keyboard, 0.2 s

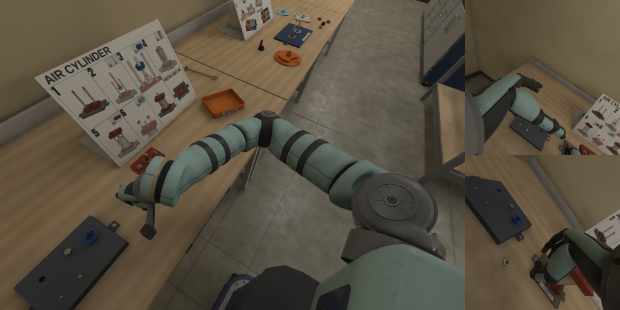R -178 504 196, 1 100 1, -94 0 33, 11, tips 14 23 91, 14 56 92, 5 36 60. L -264 243 0, -7 43 90, 94 -28 20, 81, tips 13 10 103, 18 -89 104, 3 -89 105. Base. Camera 596, 8 81 58, 100 -10 0

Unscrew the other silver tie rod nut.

R> a2 r16 w16 i2 e7 l1
